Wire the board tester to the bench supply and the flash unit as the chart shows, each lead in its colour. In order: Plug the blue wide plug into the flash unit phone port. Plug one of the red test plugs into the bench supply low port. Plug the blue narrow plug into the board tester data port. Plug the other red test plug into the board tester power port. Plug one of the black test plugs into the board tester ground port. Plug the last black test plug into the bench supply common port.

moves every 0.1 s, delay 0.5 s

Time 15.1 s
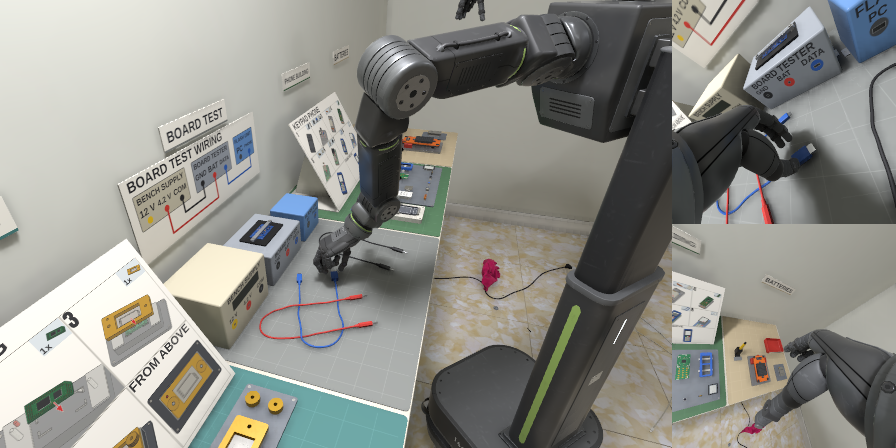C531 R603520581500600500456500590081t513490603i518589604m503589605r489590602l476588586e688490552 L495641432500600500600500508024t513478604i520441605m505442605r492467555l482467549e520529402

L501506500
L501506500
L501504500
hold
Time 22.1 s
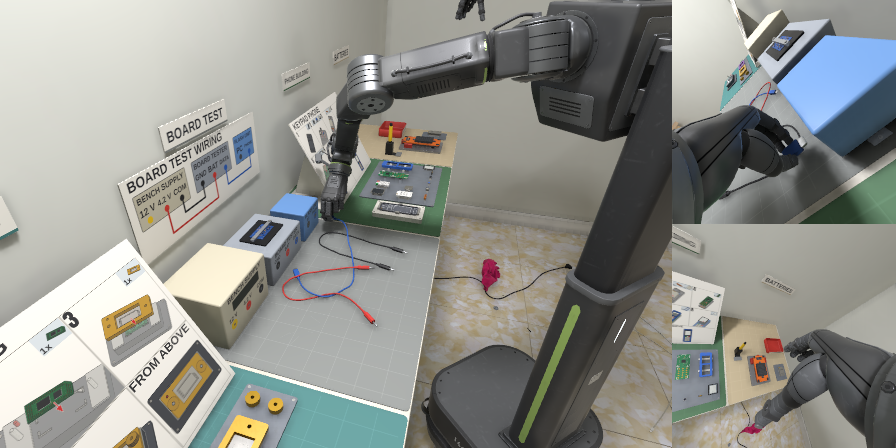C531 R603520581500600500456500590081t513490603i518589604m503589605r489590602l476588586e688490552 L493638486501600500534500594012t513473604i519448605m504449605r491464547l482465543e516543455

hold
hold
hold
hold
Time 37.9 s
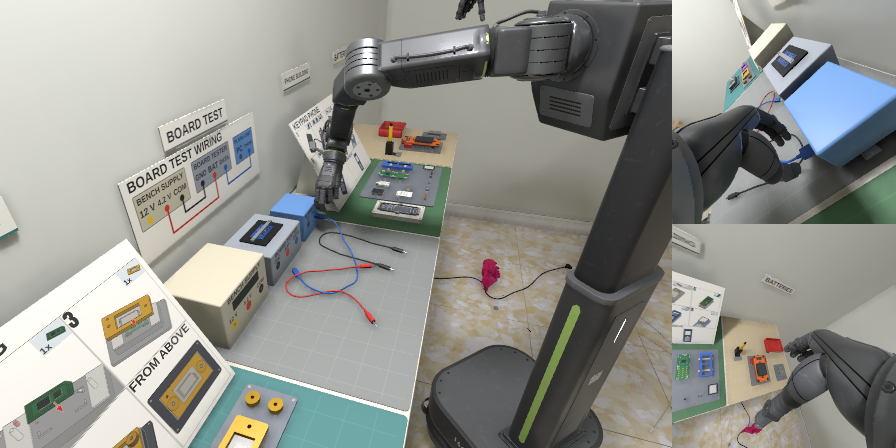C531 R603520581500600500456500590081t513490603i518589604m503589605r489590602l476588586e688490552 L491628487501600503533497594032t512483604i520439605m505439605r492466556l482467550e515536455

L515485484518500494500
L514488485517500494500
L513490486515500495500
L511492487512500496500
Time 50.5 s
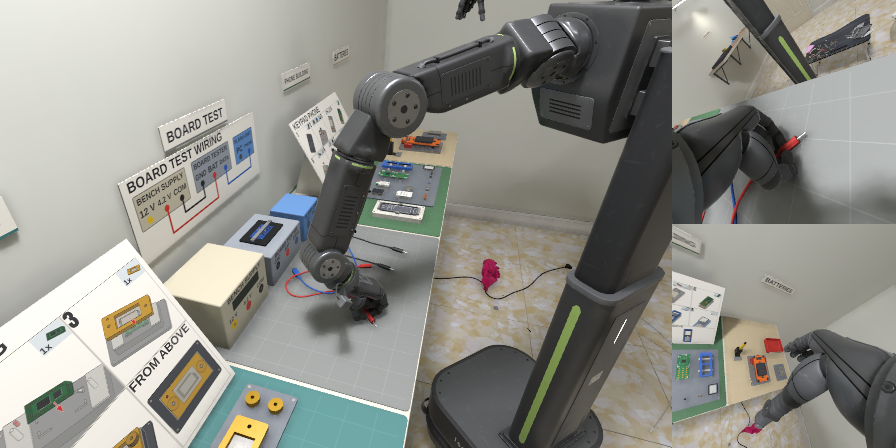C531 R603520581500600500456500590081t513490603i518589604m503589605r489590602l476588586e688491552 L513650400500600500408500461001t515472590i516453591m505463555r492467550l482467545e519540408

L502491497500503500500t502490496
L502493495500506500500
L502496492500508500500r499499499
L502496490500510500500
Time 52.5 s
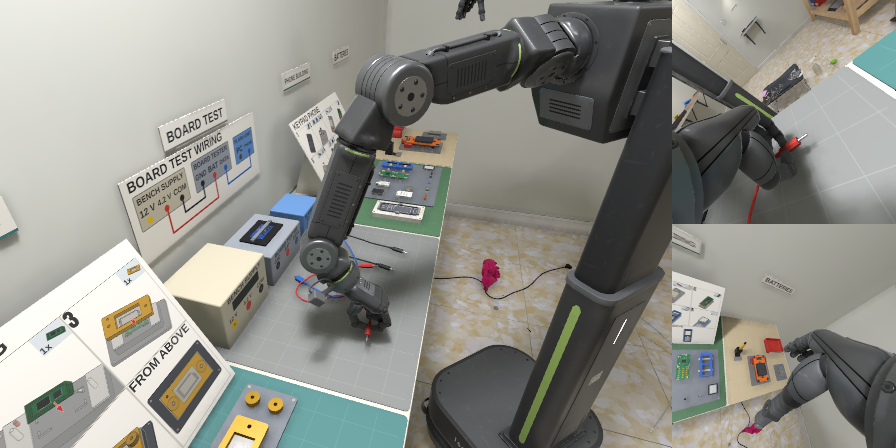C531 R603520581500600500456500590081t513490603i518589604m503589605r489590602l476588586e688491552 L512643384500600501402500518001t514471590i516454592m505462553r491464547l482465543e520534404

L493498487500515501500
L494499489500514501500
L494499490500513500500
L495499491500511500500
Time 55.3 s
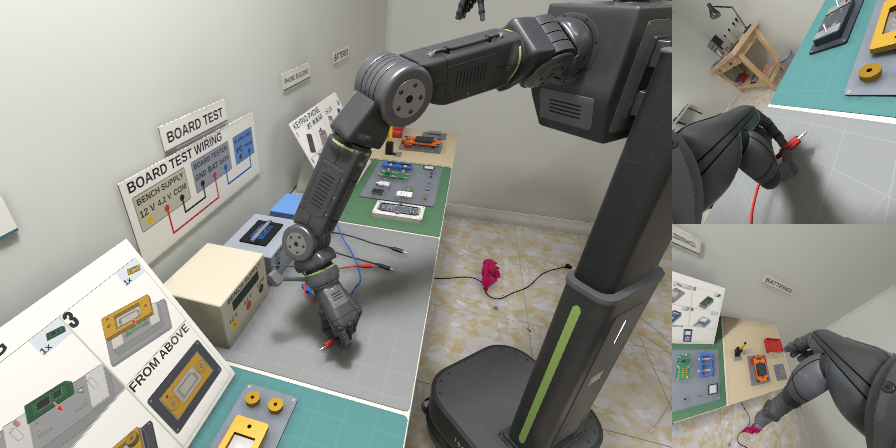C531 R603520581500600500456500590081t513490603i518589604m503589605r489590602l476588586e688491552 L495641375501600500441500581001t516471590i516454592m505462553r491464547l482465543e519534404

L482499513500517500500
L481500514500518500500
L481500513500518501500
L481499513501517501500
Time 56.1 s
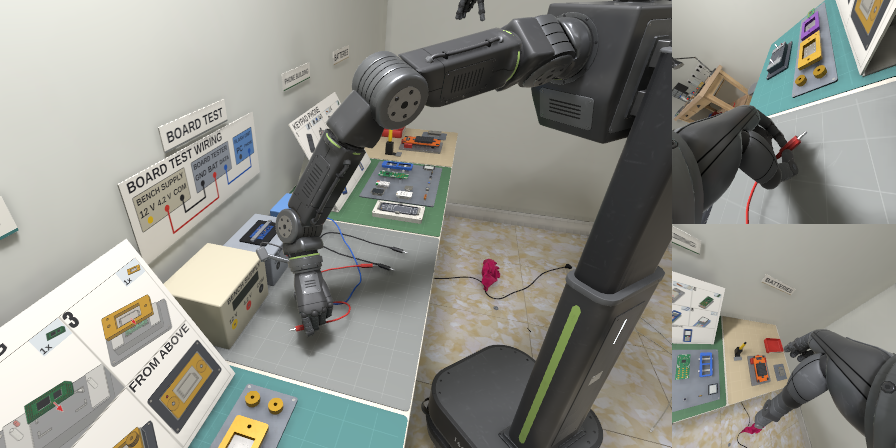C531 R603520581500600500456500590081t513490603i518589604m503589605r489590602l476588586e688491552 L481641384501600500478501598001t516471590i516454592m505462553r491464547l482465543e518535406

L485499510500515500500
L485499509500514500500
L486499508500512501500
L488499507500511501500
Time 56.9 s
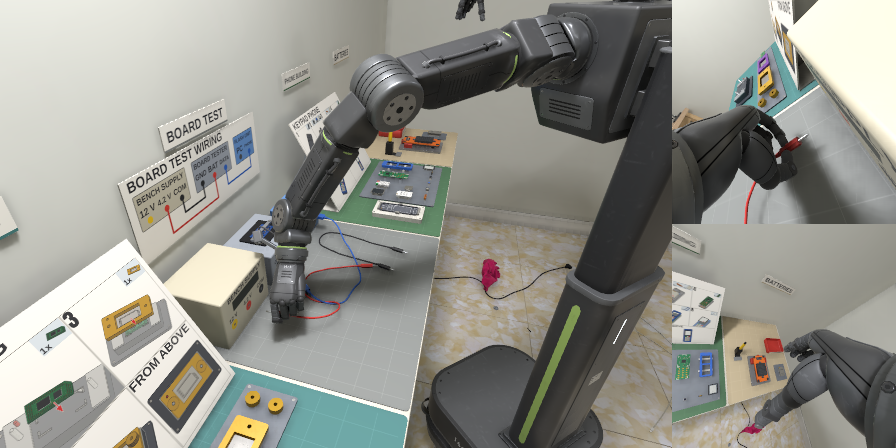C531 R603520581500600500456500590081t513490603i518589604m503589605r489590602l476588586e688491552 L469641392501600500515500599001t515471590i517454591m505462553r491464547l482465543e518537409

hold
hold
hold
L501499499501500501500
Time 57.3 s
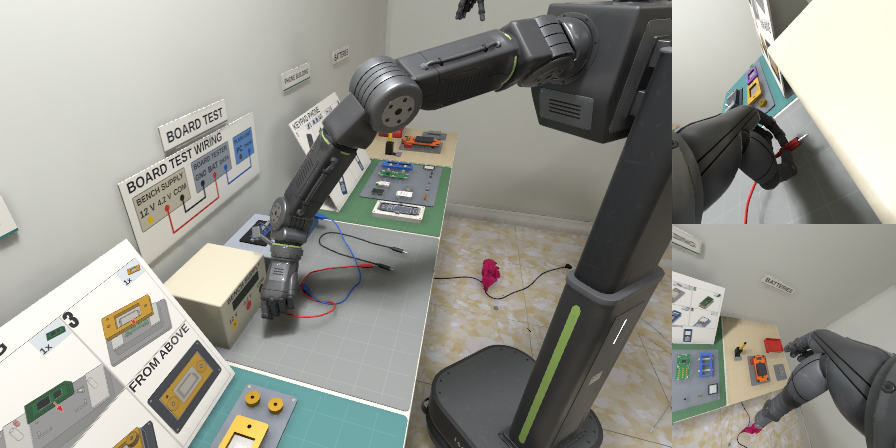C531 R603520581500600500456500590081t513490603i518589604m503589605r489590602l476588586e688491552 L465641395501600500526500596001t515471590i517454591m505462553r491464547l482465543e517538410

L499499499
L497498499501501502500t502490496
L496498499
L495498500500501502500
L495498500
L495499501
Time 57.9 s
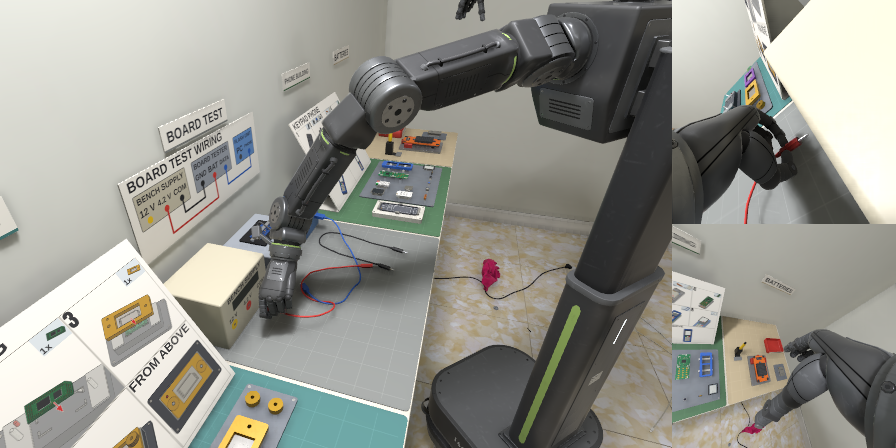C531 R603520581500600500456500590081t513490603i518589604m503589605r489590602l476588586e688491552 L465641395501600500527500596001t515471590i517454591m505462553r491464547l482465543e517538410

L495499501
L495499501
L496499501
L498499501
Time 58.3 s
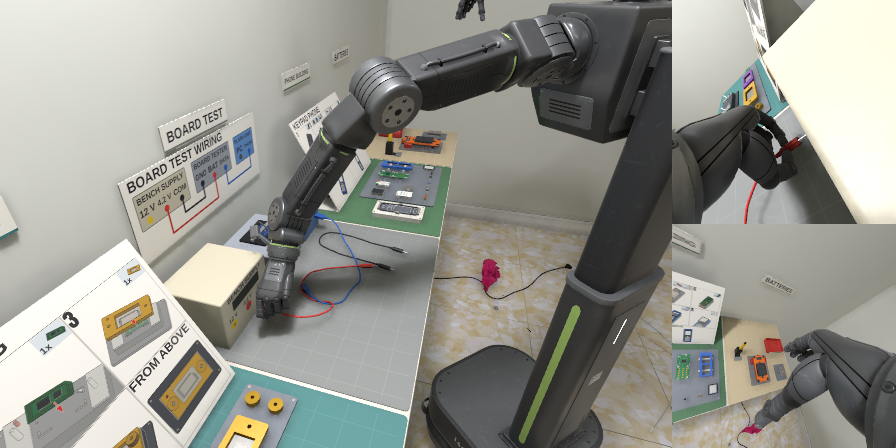C531 R603520581500600500456500590081t513490603i518589604m503589605r489590602l476588586e688491552 L463641395499600501528500596001t515471591i517454591m505462553r491464547l482465543e517538410

hold
L500499500
L500499500
L500499500
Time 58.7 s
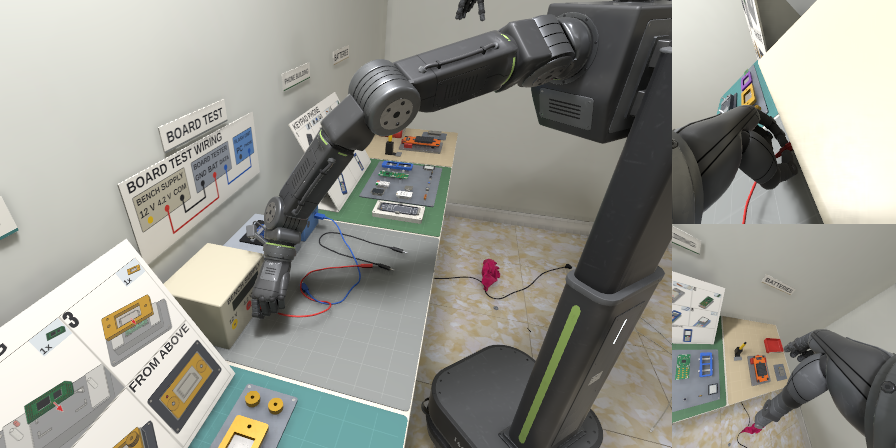C531 R603520581500600500456500590081t513490603i518589604m503589605r489590602l476588586e688491552 L461641395498600501528500596001t515471591i517454591m505462553r491464547l482465543e517539411

L500499501
L500499501
L500498500
L500498500
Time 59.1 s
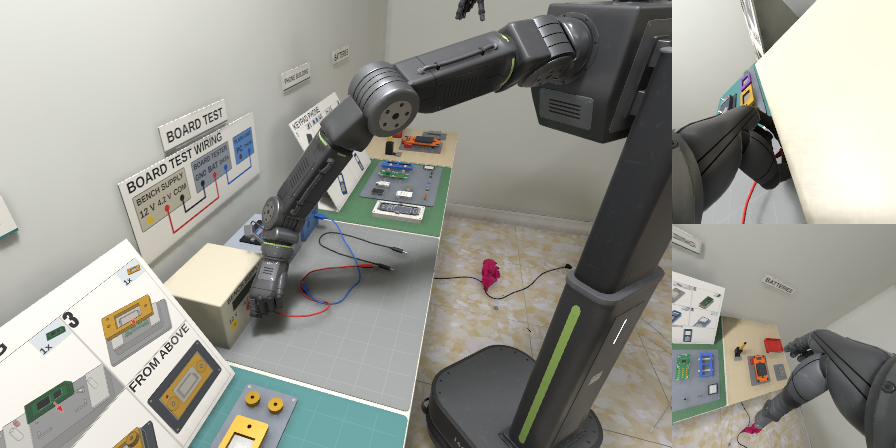C531 R603520581500600500456500590081t513490603i518589604m503589605r489590602l476588586e688491552 L460641396498600501529500596001t515471591i517454591m505462553r491464547l482465543e517540412

L500498500
L499499501
hold
Lt503490495i501510494
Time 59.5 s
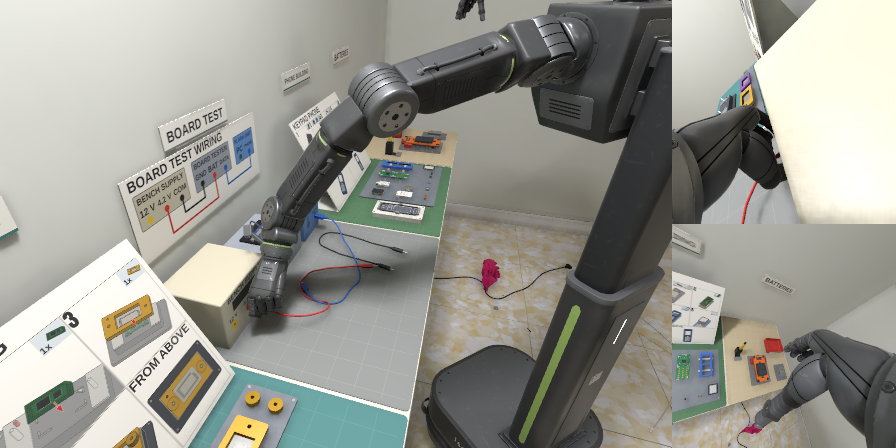C531 R603520581500600500456500590081t513490603i518589604m503589605r489590602l476588586e688491552 L460641396498600501528500596001t515471591i517454591m505462553r491464547l482465543e517540412

L501499500
hold
hold
hold
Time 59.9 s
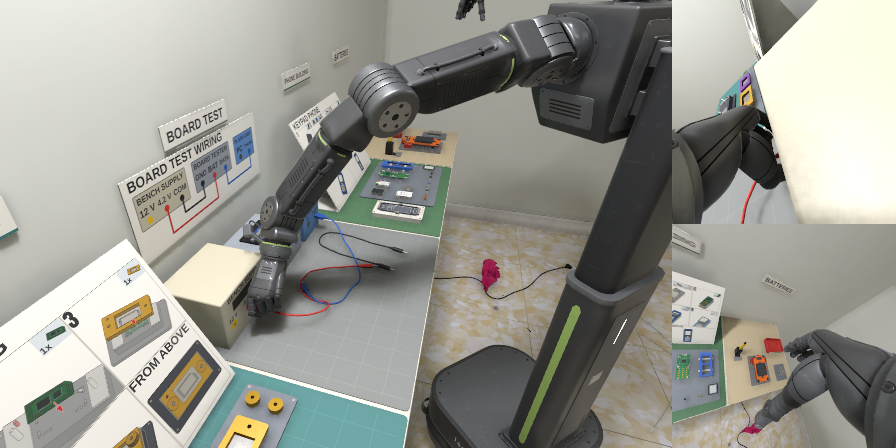C531 R603520581500600500456500590081t513490603i518589604m503589605r489590602l476588586e688491552 L459641396498600501528500596001t515471591i517454591m505462553r491464547l482465543e517540413

hold
hold
hold
hold
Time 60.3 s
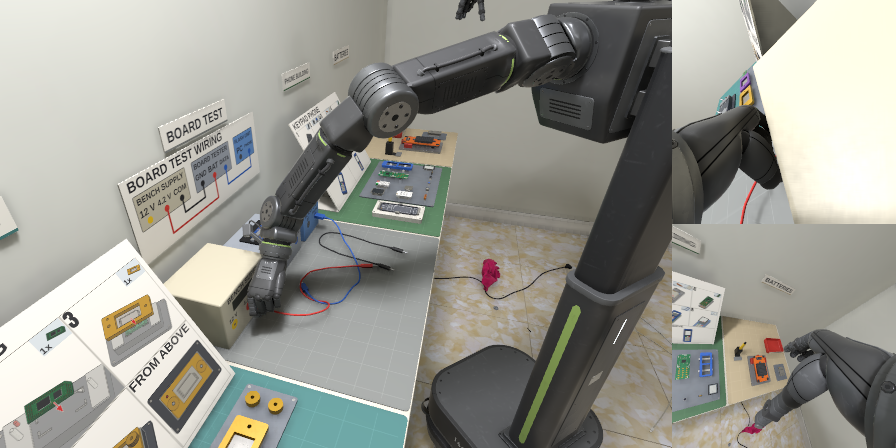C531 R603520581500600500456500590081t513490603i518589604m503589605r489590602l476588586e688491552 L459641396498600501529500596001t515471591i516454591m505462553r491464547l482465543e517541413

hold
L500499500
hold
L499499500
hold
L499499501
hold
L499499501
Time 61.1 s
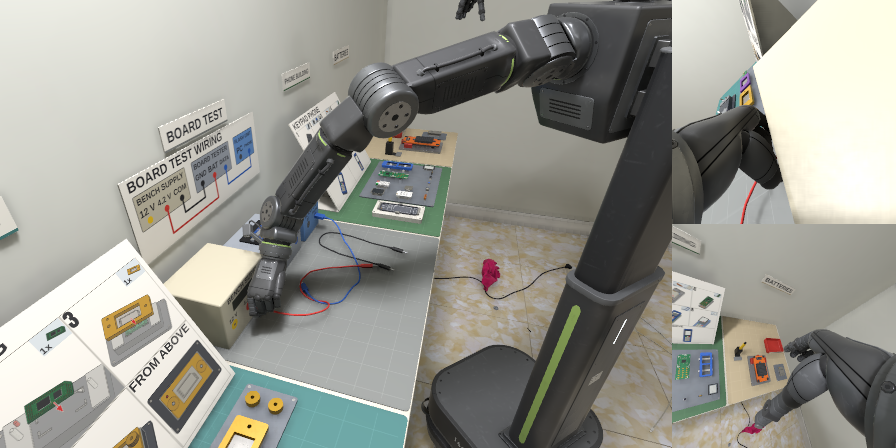C531 R603520581500600500456500590081t513490603i518589604m503589605r489590602l476588586e688490552 L459641396498600501529500596001t515471591i516454592m505462553r491464547l482465543e517541413

hold
hold
L500500501
L499500501
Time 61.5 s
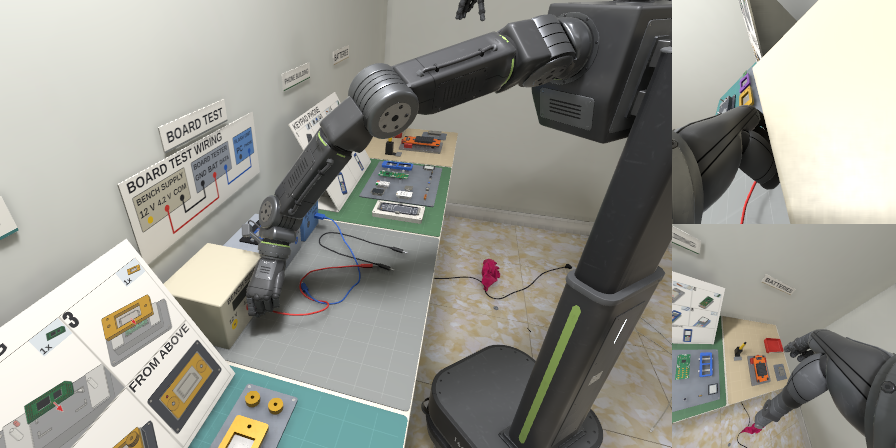C531 R603520581500600500456500590081t513490603i518589604m503589605r489590602l476588586e688490552 L458641396498600501529500596001t515471591i516454591m505462553r491464547l482465543e517541413

hold
hold
L499499501
hold
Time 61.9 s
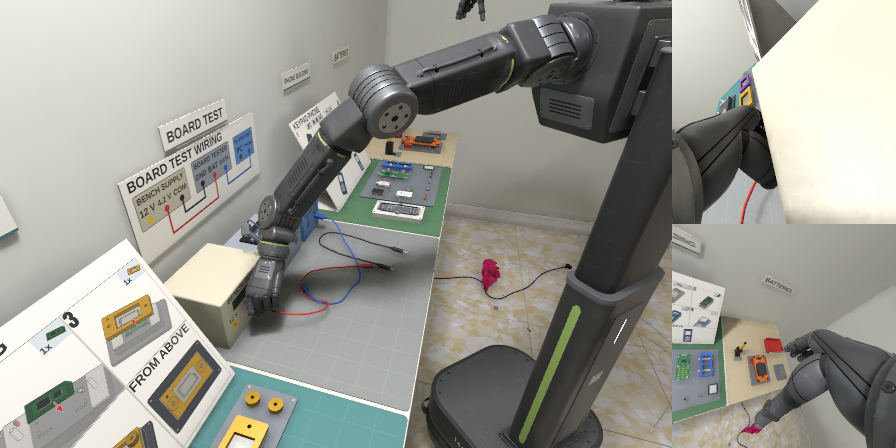C531 R603520581500600500456500590081t513490603i518589604m503589605r489590602l476588586e688490552 L458641396498600501529500596001t515471591i516454591m505462553r491464547l482465543e517541413

L498499501
hold
L498499501
hold
L498499501
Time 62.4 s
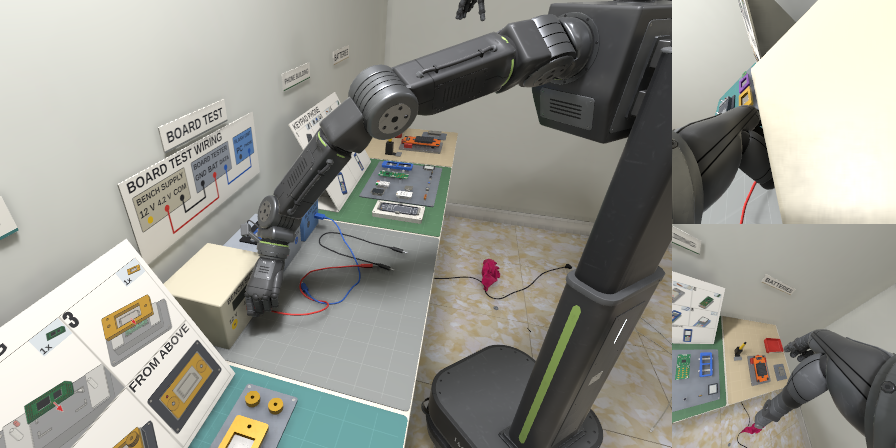C531 R603520581500600500456500590081t513490603i518589604m503589605r489590602l476588586e688490552 L458641396498600501529500596001t515471591i516454591m505462553r491464547l482465543e517542414

hold
L498500501
L498500502
L501499500
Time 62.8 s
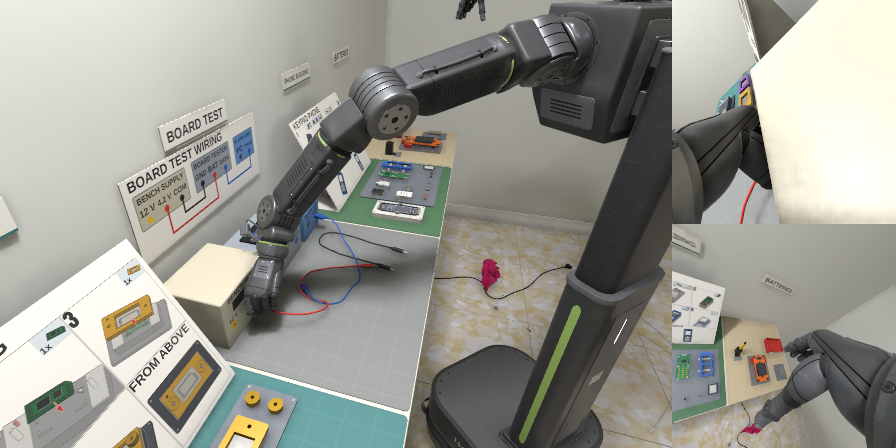C531 R603520581500600500456500590081t513490603i518589604m503589605r489590602l476588586e688491552 L457641396498600501529500596001t515471590i516454592m505462553r491464547l482465543e517542414

L501499500
hold
hold
hold
hold
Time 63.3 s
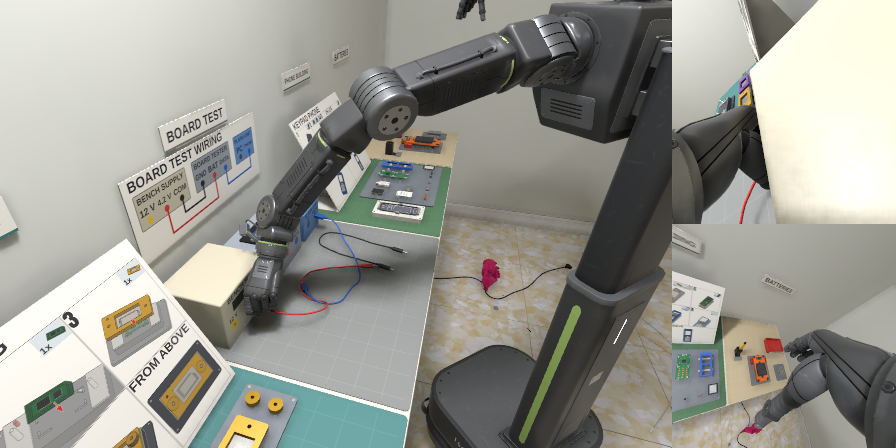C531 R603520581500600500456500590081t513490603i518589604m503589605r489590602l476588586e688491552 L457641397498600501528500596001t514471590i516454592m505462553r491464547l482465543e517542414

Lt503488494i503511493
hold
L499499501i503512492
hold
L499500501
L498500501
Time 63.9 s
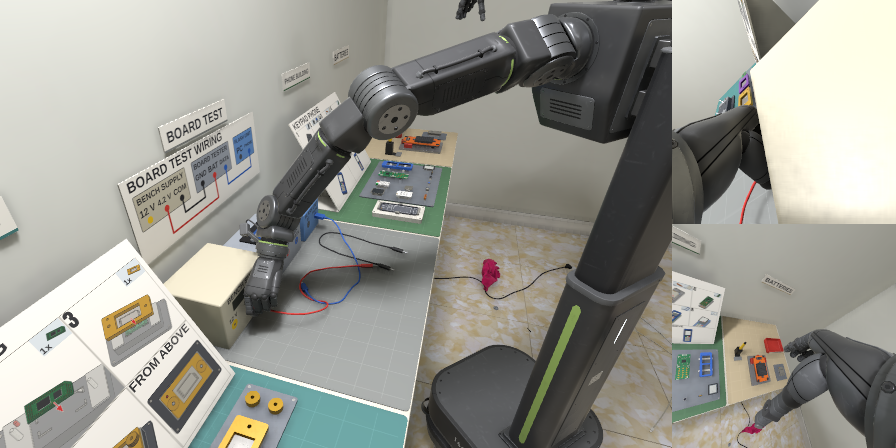C531 R603520581500600500456500590081t513490603i518589604m503589605r489590602l476588586e688491552 L457641397498600501529500596001t514471590i516454592m505462553r491464547l482465543e517542414

hold
hold
L498499501
hold
L497500502
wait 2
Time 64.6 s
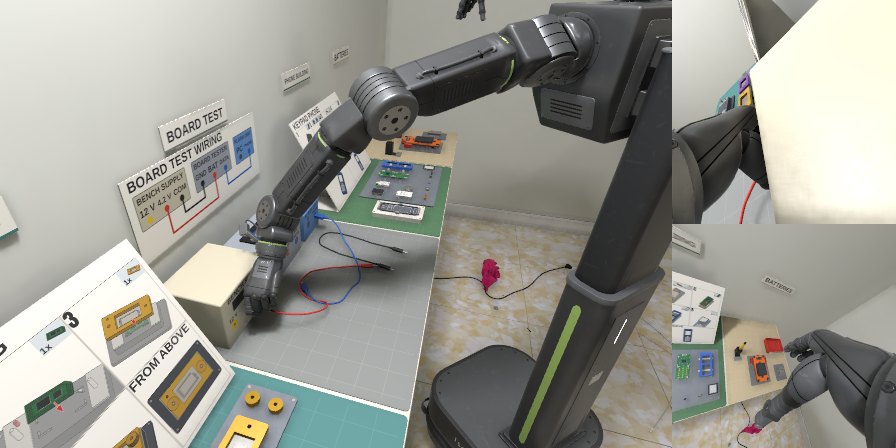C531 R603520581500600500456500590081t513490603i518589604m503589605r489590602l476588586e688491552 L457641397498600501528500596000t514471590i516454592m505462553r491464547l482465543e517542414

L499499501
L499499501
L498500502
L498500502
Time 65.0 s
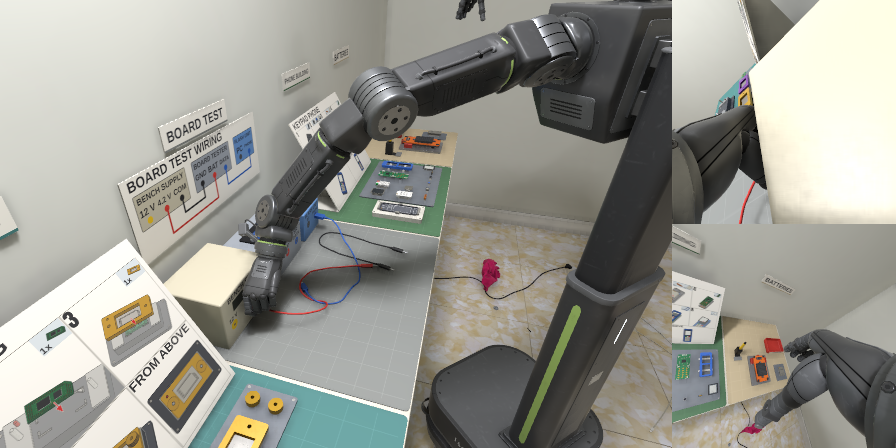C531 R603520581500600500456500590081t513490603i518589604m503589605r489590602l476588586e688491552 L457641397498600501528500596000t514471590i516454592m505462553r491464547l482465543e517543415

hold
L498500502
L497500502
hold
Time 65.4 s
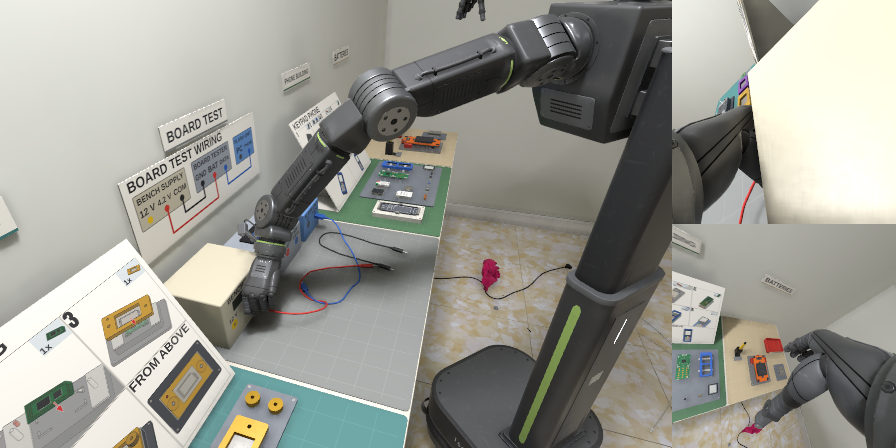C531 R603520581500600500456500590081t513490603i518589604m503589605r489590602l476588586e688491552 L456641397498600501529500596000t514471590i516454592m505462553r491464547l482465543e517543415

L497500502
L497500502
L496500502
hold
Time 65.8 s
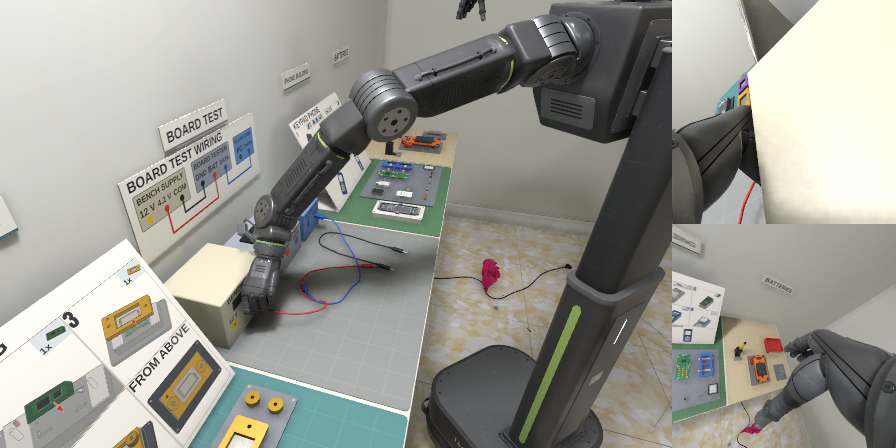C531 R603520581500600500456500590081t513490603i518589604m503589605r489590602l476588586e688491552 L456641397498600501528500596000t514471590i516454592m505462553r491464547l482465543e517543415

L500500500
hold
hold
hold
hold
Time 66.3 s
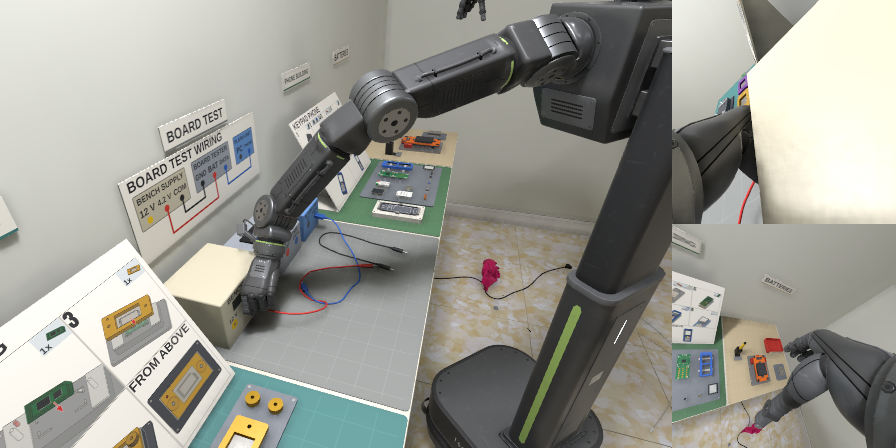C531 R603520581500600500456500590081t513490603i518589604m503589605r489590602l476588586e688491552 L456641397498600501528500596000t513471590i515454592m505462553r491464547l482465543e517544416

hold
L500500502
hold
L501500501
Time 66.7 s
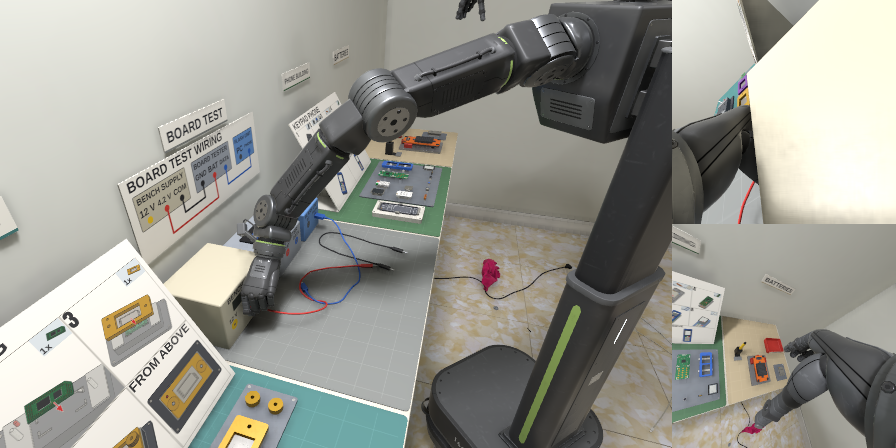C531 R603520581500600500456500590081t513490603i518589604m503589605r489590602l476588586e688491552 L456641397498600501528500596000t513471590i516454592m505462553r491464547l482465543e517543415

L502499501
L502499500
L503499500
hold
L504499500
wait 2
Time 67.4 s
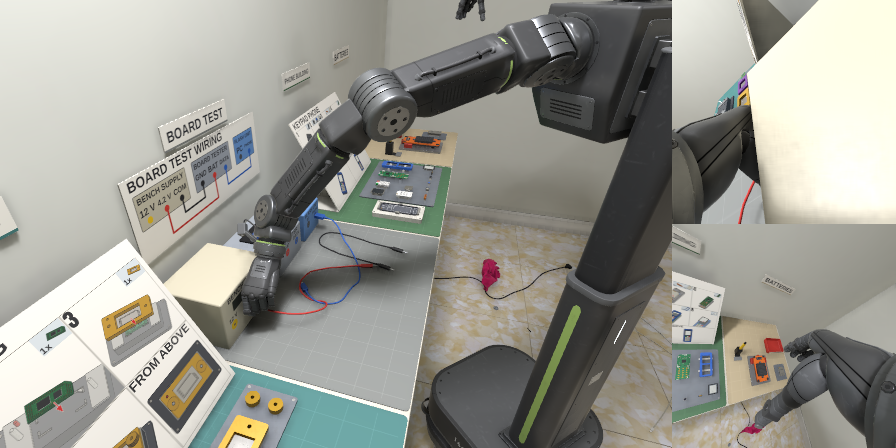C531 R603520581500600500456500590081t513490603i518589604m503589605r489590602l476588586e688491552 L456641397498600501529500596000t514471590i515454592m505462553r491464547l482465543e517543415

L503499499
hold
hold
L504499499
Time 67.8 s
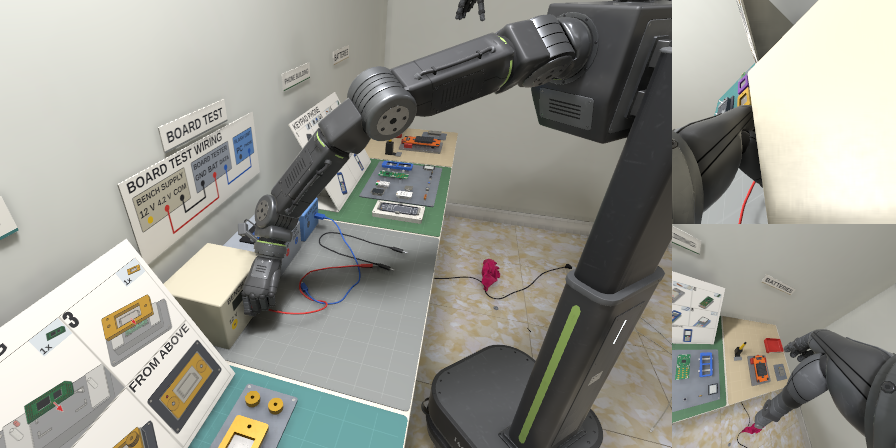C531 R603520581500600500456500590081t513490603i518589604m503589605r489590602l476588586e688491552 L456641397498600501529500596000t515471590i516454592m505462553r491464547l482465543e517542414

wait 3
L504499499
hold
hold
L504499499
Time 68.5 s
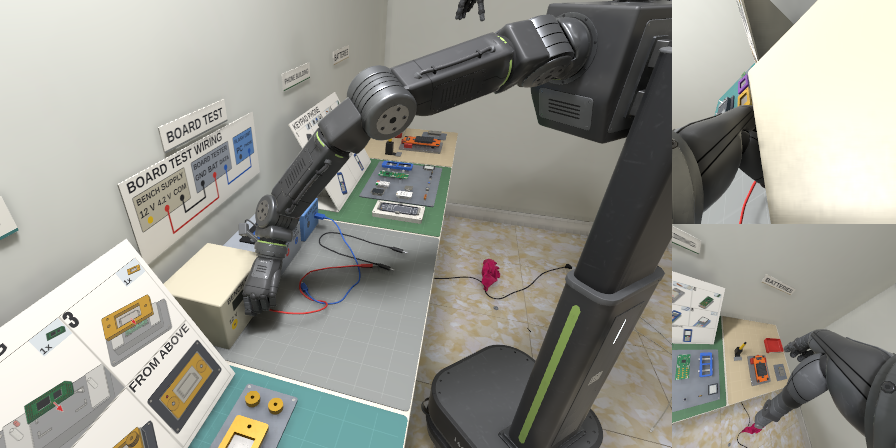C531 R603520581500600500456500590081t513490603i518589604m503589605r489590602l476588586e688491552 L457641397498600501529500596000t516471590i516454592m505462553r491464547l482465543e517542414

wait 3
L503499499
L502499499
L502499500
L501499500
L500499500
L499499500
hold
hold
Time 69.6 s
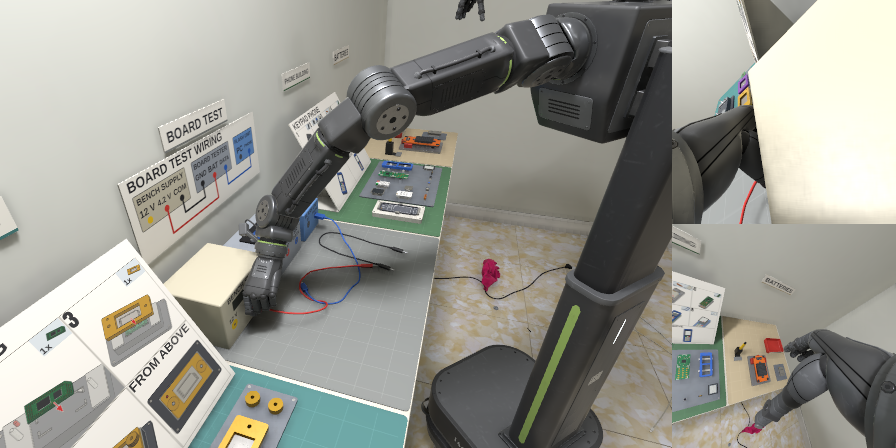C531 R603520581500600500456500590081t513490603i518589604m503589605r489590602l476588586e689491552 L457641397498600501529500596000t516471590i516454592m505462553r491464547l482465543e517542414

hold
hold
hold
L501499500t501494498i501507496
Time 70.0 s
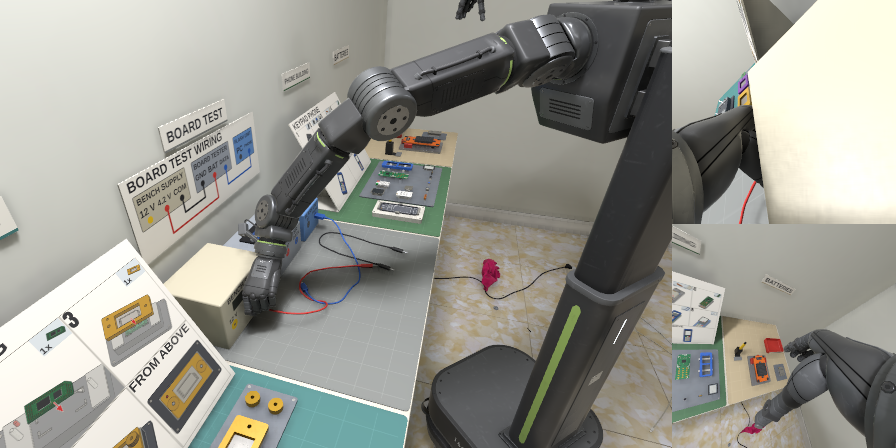C531 R603520581500600500456500590081t513490603i518589604m503589605r489590602l476588586e688491552 L457641397498600501529500596000t515471590i516454592m505462553r491464547l482465543e517542414

L502499500t501500500i500501500
Lt500501500i500499500
L502500500t501501500i500498500
Lt500502499i500498499
Lt500503500i499498500
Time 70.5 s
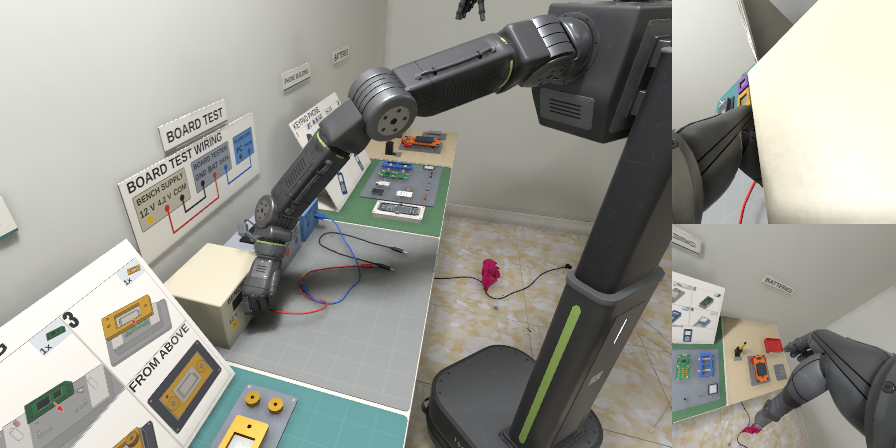C531 R603520581500600500456500590081t513490603i518589604m503589605r489590602l476588586e688490552 L456641397498600501529500596000t515471590i516454592m505462553r491464547l482465543e517543415

Lt499509501i498490500m500501503r500500502l500501502
Lt500506501i499490500m500501506r500501503l501502503
Lt500503500i499493500m500501506r500502506l500502505
L502498500i500498500m500500505l500501502
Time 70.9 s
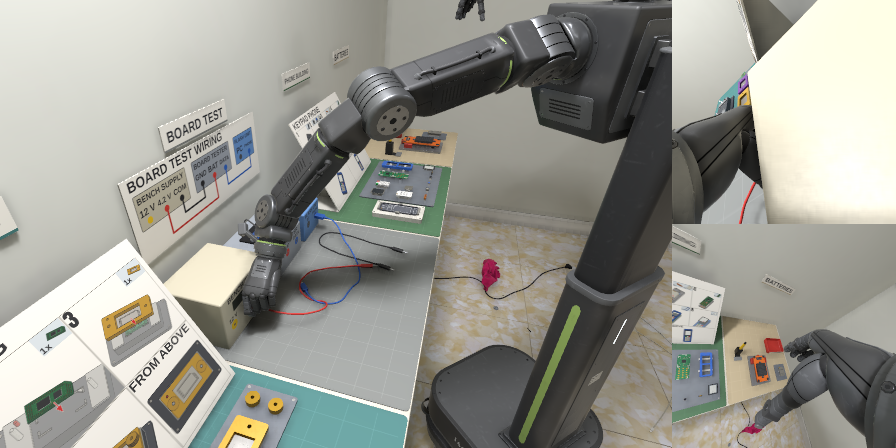C531 R603520581500600500456500590081t513490603i518589604m503589605r489590602l476588586e688491552 L456641397498600501529500596004t515473590i515452592m505462553r491464547l482465543e517542414

L503494499m500500504r500500503l500500501
L504490499r500500502l501500501
L504485498l500500502
L506484499r500500502
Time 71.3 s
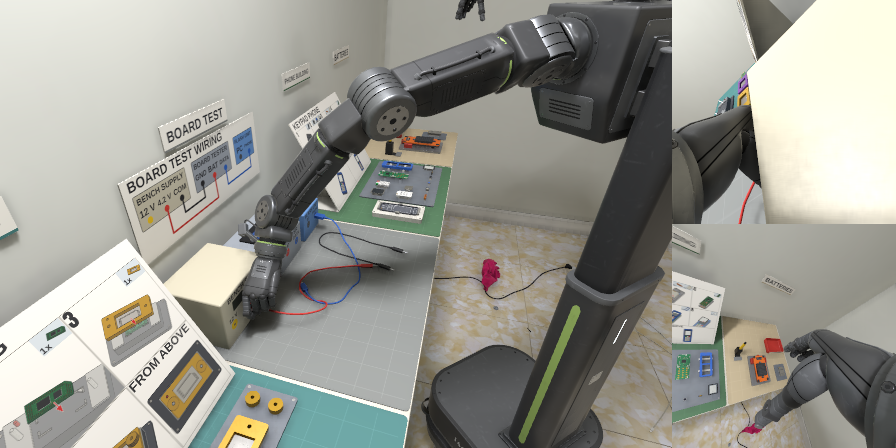C531 R603520581500600500456500590081t513490603i518589604m503589605r489590602l476588586e688491552 L456641397498600501529500596015t514480591i514442592m505463557r491465549l482466545e517543415

L507485499
L509487501l501500501
L511489502l501500501
L513489503
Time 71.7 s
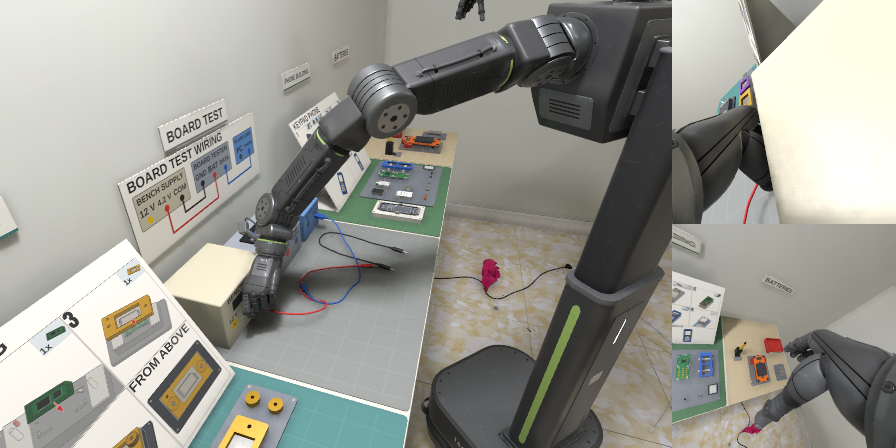C531 R603520581500600500456500590081t513490603i518589604m503589605r489590602l476588586e688491552 L457639397498600500529500596014t514479591i514442592m505464562r491466554l482467548e517541413

L515490506
L516490509
L517492511501502500500
L518494513500505500500
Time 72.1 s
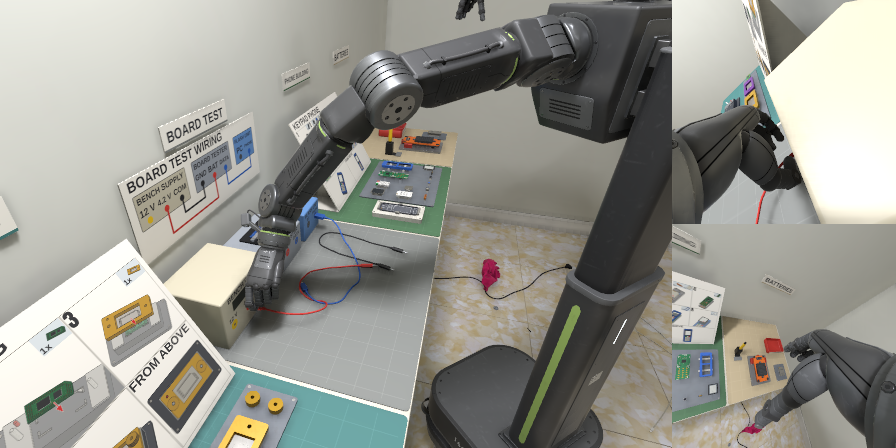C531 R603520581500600500456500590081t513490603i518589604m503589605r489590602l476588586e688491552 L459635397498600501529500596014t514479591i514442592m505464562r491466555l482467549e517536409

L519497516500511499500
L518498517500516499500
L518500518500520499500
L518502518500521500500
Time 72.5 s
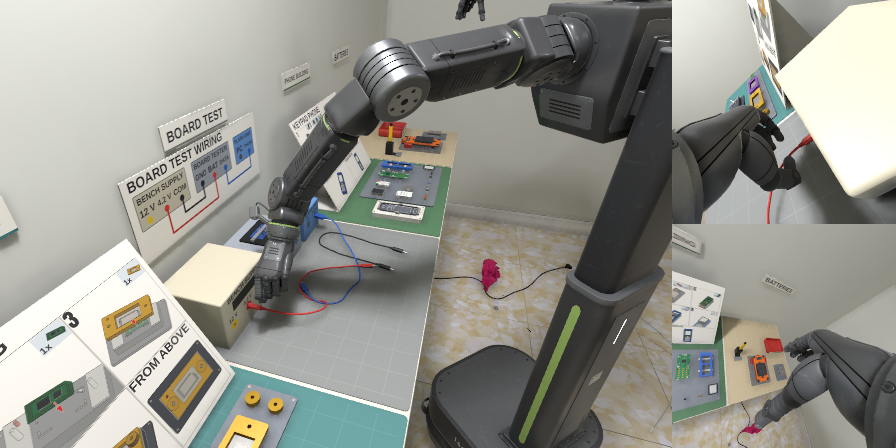C531 R603520581500600500456500590081t513490603i518589604m503589605r489590602l476588586e688491552 L464632399498600501529500596014t514479591i514442592m505464562r491466555l482467550e519531405

L517504519500521500500
L516505520500521500500
L515505519500521499500
L514506519500520499500
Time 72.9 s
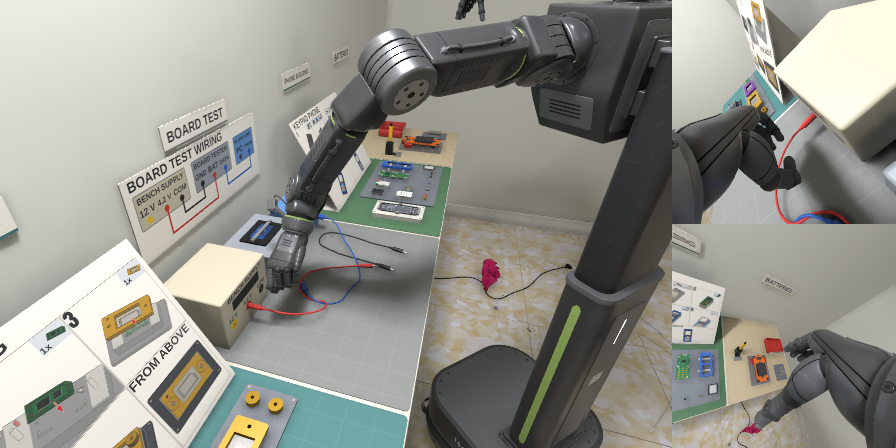C531 R603520581500600500456500590081t513490603i518589604m503589605r489590602l476588586e688491552 L470631404499600501541500591014t514479591i514442592m505464562r491466555l482467550e520528402

L513506518500519499500
L512507517500518500500
L511507515500516500500
L510506513501515500500
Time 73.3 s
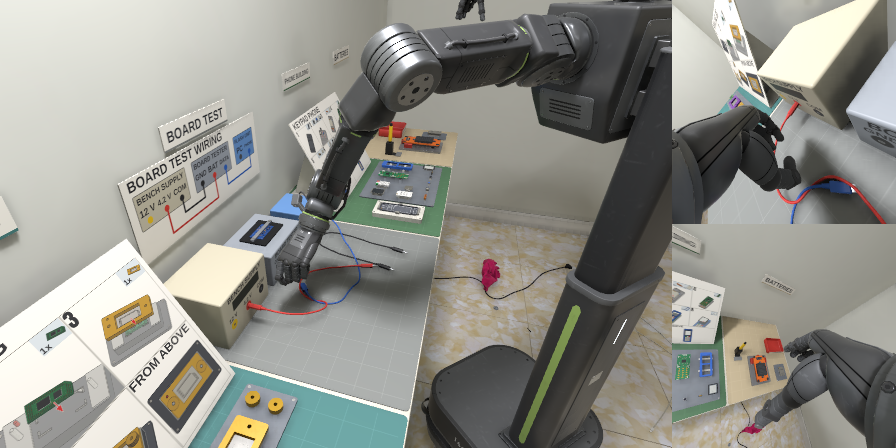C531 R603520581500600500456500590081t513490603i518589604m503589605r489590602l476588586e688491552 L475632411499600500563500578014t514479591i514442592m505464562r491466555l482467550e521526400

L509505512501513500500
L508504510500511500500
hold
hold
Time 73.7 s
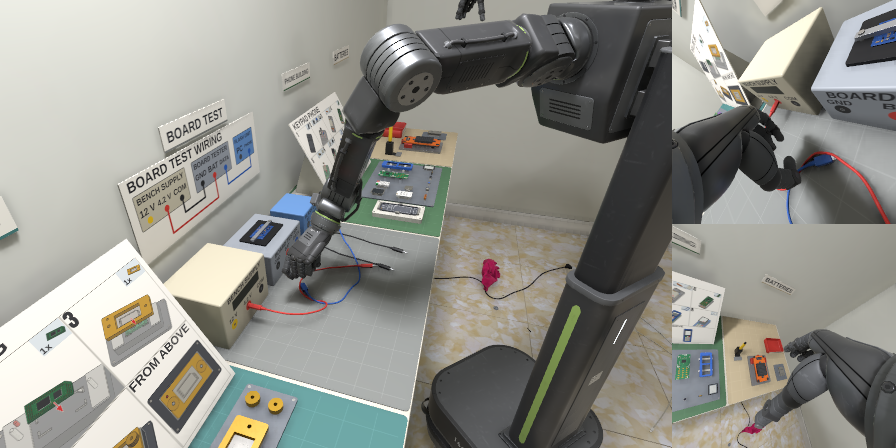C531 R603520581500600500456500590081t513490603i518589604m503589605r489590602l476588586e688491552 L479635417500600500579500562014t514479591i514442592m505464562r491466555l482467550e521526400

hold
hold
L501499500
hold
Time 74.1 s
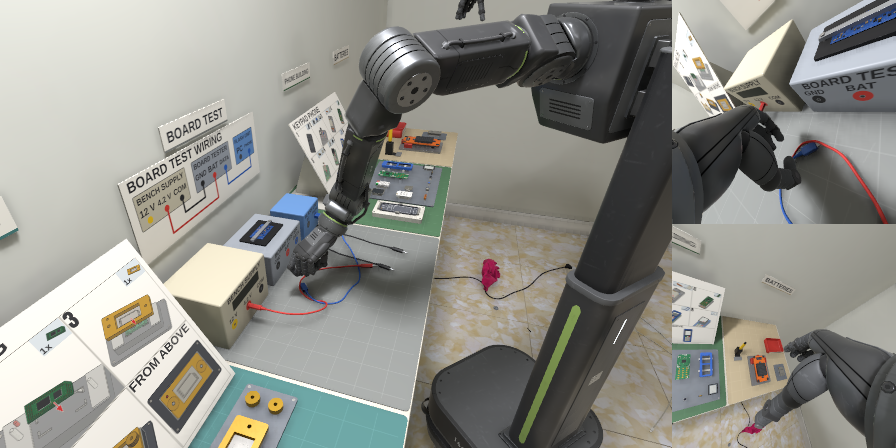C531 R603520581500600500456500590081t513490603i518589604m503589605r489590602l476588586e688490552 L482637421500600500587500549014t514479591i514442592m505464562r491466555l482467550e521527401

hold
L502499502501501499500t499503500i499497500
L503499504501503499500
L505499507501504499500t499508500i499492499
L506499508501505499500t500502500i500498500
L507500510501505498500t499506500i499494500
L508500510501506498500t499507501i499494501
L508500511501507498500
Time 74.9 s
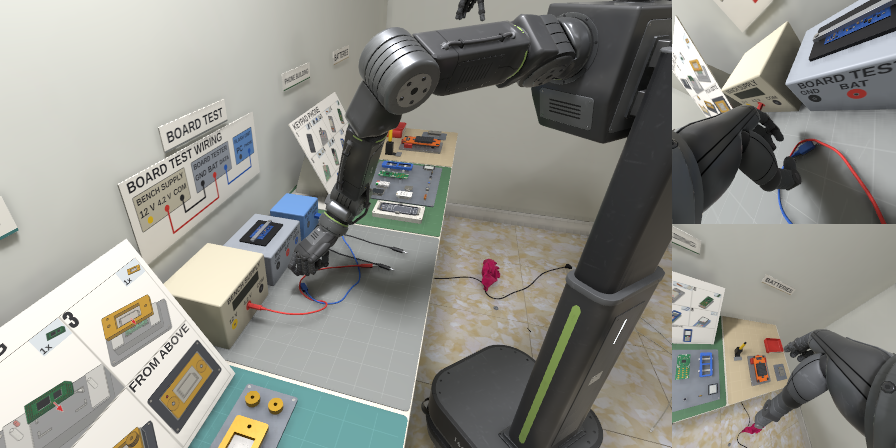C531 R603520581500600500456500590081t513490603i518589604m503589605r489590602l476588586e688490552 L482637422501600500588499548016t514481590i514440592m505464562r491466555l482467550e521527401

L508501512501507498500t500504501
L508503512501506498500
L508505512501504499500
L507508510500503499500
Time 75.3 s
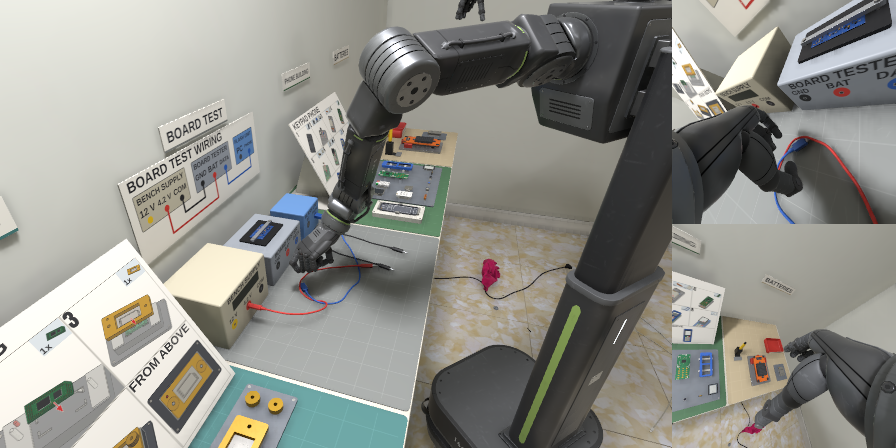C531 R603520581500600500456500590081t513490603i518589604m503589605r489590602l476588586e688490552 L484637425502600501590497542025t513486591i513434592m505464562r491466555l482467550e521527401

L506510508
L504512505
L503512502
L502511501
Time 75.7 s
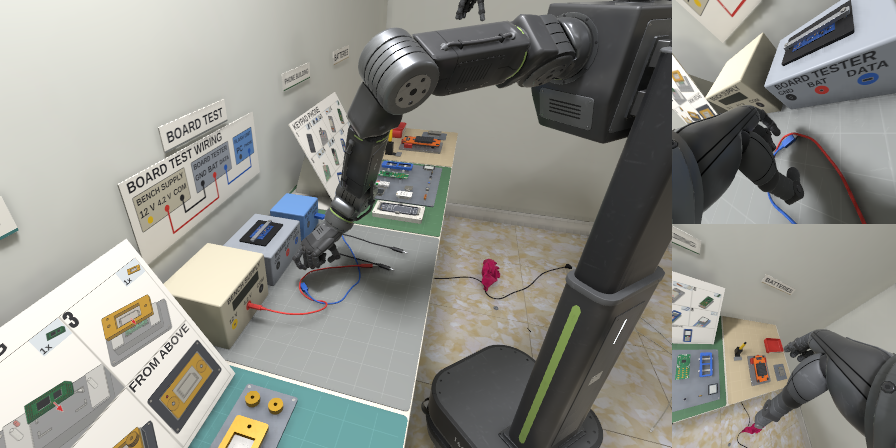C531 R603520581500600500456500590081t513490603i518589604m503589605r489590602l476588586e688490552 L487638429505600502593495535033t513492592i512430592m505464562r491466555l482467550e520527401

L502510500
L502509500
L501508500
L497505501
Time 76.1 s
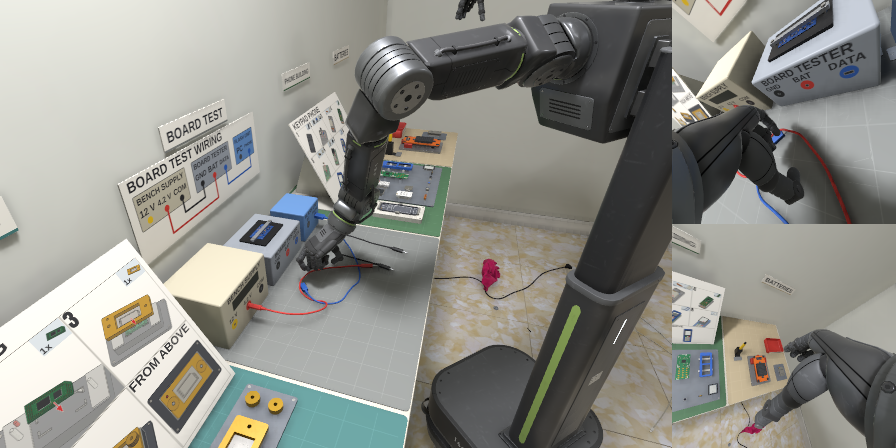C531 R603520581500600500456500590081t513490603i518589604m503589605r489590602l476588586e688490552 L488642432506600502594494533033t513492592i512430592m505464562r491466555l482467550e519530404

L494502502
L490500503
L489499503
L488498502
